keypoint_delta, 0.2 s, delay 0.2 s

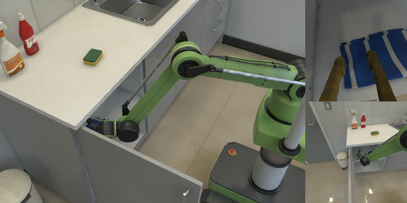R -380 1356 1038, -58 74 34, 50 0 87, 40. Camera 1925, -1 72 70, 100 1 0

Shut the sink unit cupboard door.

R548467539499497501499497501
